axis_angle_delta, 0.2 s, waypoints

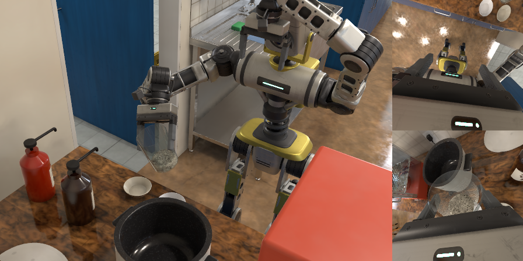R 551 -171 1184, 62 37 -69, 22 -93 -30, 88. L 280 6 1404, 0 0 -100, 0 -100 0, 110. Camera 1303 384 1923, -70 -40 -59, -52 85 5

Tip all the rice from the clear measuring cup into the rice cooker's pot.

right position: 1.9 5.3 1.0; rotation: 0.80 0.52 0.31 6.7; gripper: 7.8
left position: 0.0 0.0 0.0
